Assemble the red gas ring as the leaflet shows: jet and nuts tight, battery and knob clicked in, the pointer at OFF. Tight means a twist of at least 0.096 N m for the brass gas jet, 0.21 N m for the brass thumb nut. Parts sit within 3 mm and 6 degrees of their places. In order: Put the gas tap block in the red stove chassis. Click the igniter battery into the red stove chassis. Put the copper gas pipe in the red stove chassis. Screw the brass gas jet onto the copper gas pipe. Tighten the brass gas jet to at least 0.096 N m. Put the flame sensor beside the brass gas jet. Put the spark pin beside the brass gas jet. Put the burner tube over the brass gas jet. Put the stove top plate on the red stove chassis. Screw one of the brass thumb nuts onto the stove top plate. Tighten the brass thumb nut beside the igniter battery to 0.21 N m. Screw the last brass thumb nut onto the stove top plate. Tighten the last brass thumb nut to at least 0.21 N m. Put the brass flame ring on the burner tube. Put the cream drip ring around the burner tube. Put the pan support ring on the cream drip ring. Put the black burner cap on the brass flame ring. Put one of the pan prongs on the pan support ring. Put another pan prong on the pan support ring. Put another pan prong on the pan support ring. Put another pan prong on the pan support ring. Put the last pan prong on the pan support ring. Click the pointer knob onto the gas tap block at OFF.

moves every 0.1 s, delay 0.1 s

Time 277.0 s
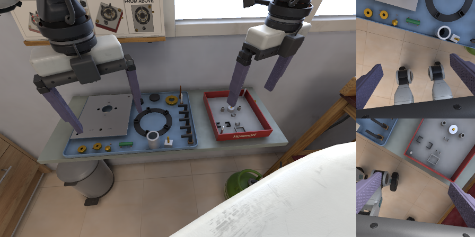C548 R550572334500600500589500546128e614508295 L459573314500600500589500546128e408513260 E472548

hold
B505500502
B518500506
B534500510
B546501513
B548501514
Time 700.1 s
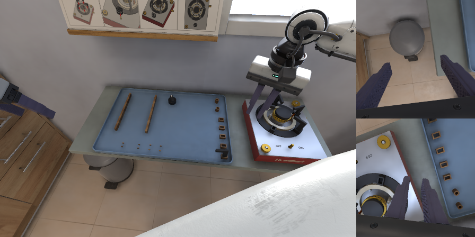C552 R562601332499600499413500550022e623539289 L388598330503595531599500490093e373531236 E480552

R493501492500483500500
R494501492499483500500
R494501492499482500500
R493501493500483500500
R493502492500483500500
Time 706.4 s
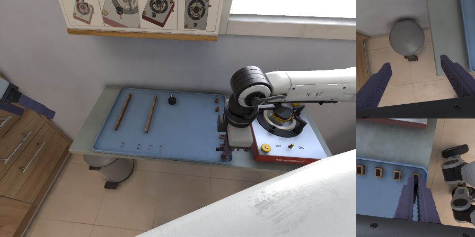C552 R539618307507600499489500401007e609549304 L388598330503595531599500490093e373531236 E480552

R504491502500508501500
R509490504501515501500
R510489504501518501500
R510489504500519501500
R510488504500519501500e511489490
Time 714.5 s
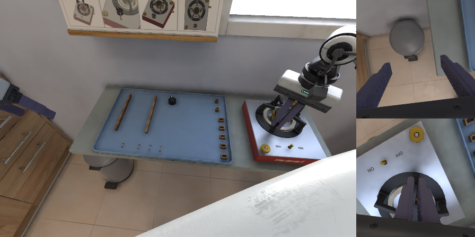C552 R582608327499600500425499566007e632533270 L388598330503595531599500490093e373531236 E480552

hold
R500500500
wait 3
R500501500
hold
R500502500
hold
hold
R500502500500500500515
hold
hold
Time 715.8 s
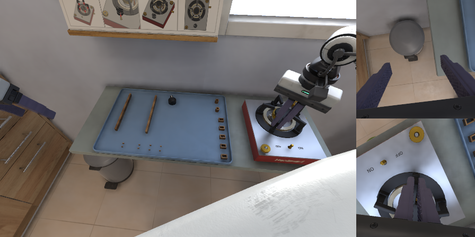C552 R582608327499600500425499566008e632533270 L388598330503595531599500490093e373531236 E480552

hold
hold
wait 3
R500497500e500504500
R500492500
R500488500
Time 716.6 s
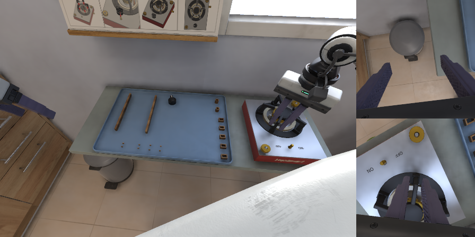C552 R582608327499600500425499566022e632533270 L388598330503595531599500490093e373531236 E480552

R500486500
R500487500
R500487500
R500490500
hold
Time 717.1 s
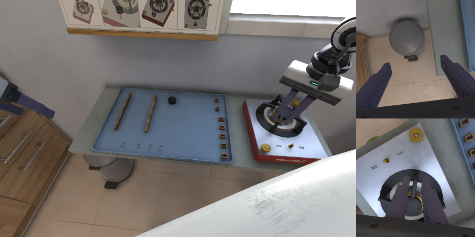C552 R582600326499600500425499566022e632533270 L388597330503595531599500490093e373531236 E480552

hold
hold
hold
R485500503502494498500
R470499507505489496500
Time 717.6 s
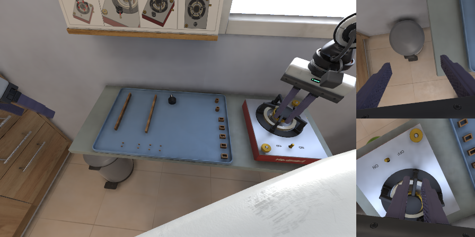C552 R582599327499600500424499566022e632533270 L388597330503595531599500490093e373531236 E480552

R463499509506486496500
R464499508506486496500e486507530
R464499508507486497500
R463500509507486497500e481506532
R460504511507486497500
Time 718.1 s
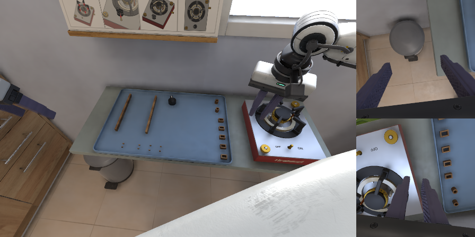C552 R562600331505599512410499544022e625539286 L388598330503595531599500490093e373531236 E480552

R456507514508486498500
R454510514508485499500
R454509514508485499500
R453508514508485500500
R452508514508485500500
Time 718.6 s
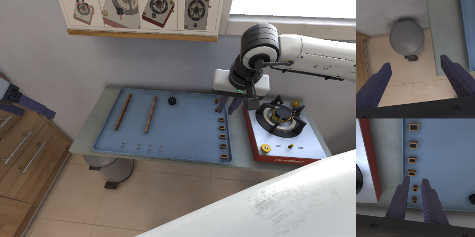C552 R535604340502596529401498514022e607545307 L388598330503595531599500490093e373531236 E480552

R452508513508485499500e466508523
R454509513508486499500
R461512517506489500500
R468516519504491501500
R472517520503492501500
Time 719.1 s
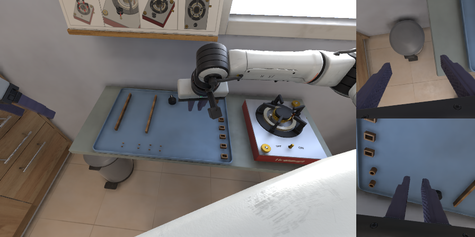C552 R513609347497592539400500492022e592549316 L388598330503595531599500490093e373531236 E480552

R472517520503492501500
R472517521504492501500
R474517521504493501500
R482512518502496501500
R492507515
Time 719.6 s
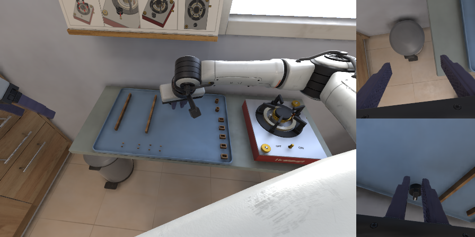C552 R498619359490589544403500478022e579555319 L388598330503595531599500490093e373531236 E480552

R497505514
R497504513
R497504513
R497504513e496498501
R498503508
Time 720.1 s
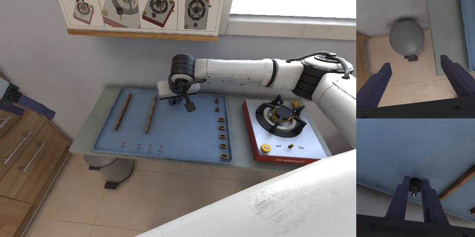C552 R496621366490589544403499478022e577556320 L388598330503595531599500490093e373531236 E480552

hold
hold
R500500500
R499500501
R498501506
R497502512
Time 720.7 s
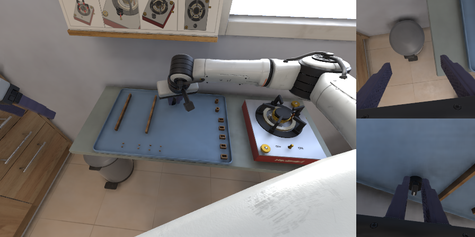C552 R495622368489589544402499478022e575556320 L388598330503595531599500490093e373531236 E480552

R496502515
R495502514
R496502509
R499502504
R500502502
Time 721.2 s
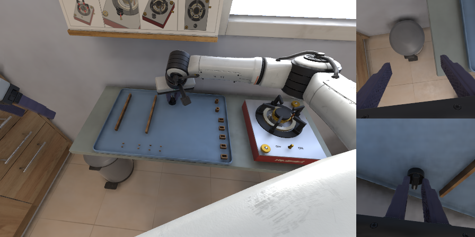C552 R494623374490589544402499478022e572556321 L388598330503595531599500490093e373531236 E480552

R500503502
hold
hold
hold
R500500500500499500478
hold
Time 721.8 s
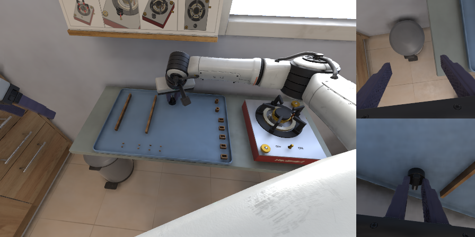C552 R493624374489589544403499478022e571556321 L388598330503595531599500490093e373531236 E480552

hold
hold
hold
hold
hold
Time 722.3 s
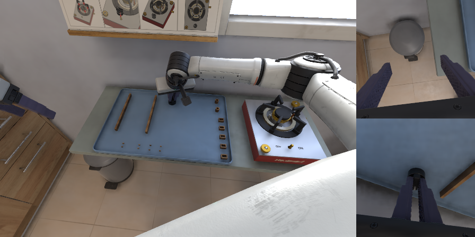C552 R493624374489589544403499477011e572556321 L388598330503595531599500490093e373531236 E480552

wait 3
R500498499
R500496498
R500495498
R501495497
R504496490
R506496482
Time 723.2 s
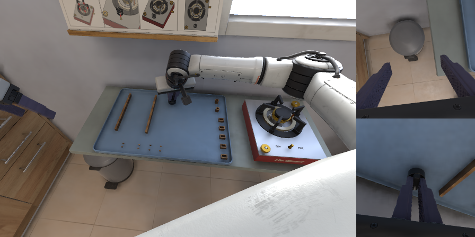C552 R494622373489589544403499477011e572556321 L388598330503595531599500490093e373531236 E480552

R507497478
R507497478
R506498478
R508497477
R514491475500494500500
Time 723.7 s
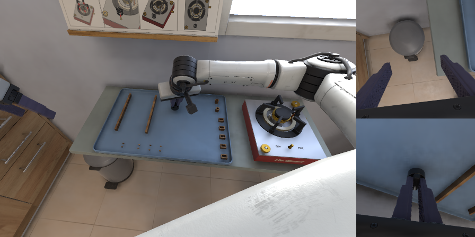C552 R497621362489589544403499477011e578556319 L388598330503595531599500490093e373531236 E480552

R522485474500488500500e536487491
R526482474499485500500
R527482473499485500500
R526482473499485500500
R526484473499485499500
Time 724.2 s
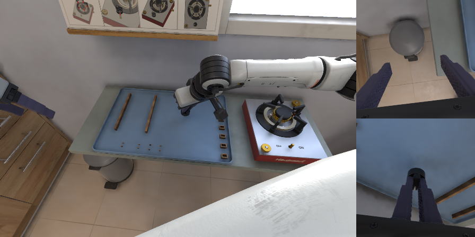C552 R510611346479589541411499455011e601548310 L388597330503595531599500490093e373531236 E480552

R529487476499484499500
R533489480500484500500
R536491481500484500500
R537492481499484500500
R536492482499484500500
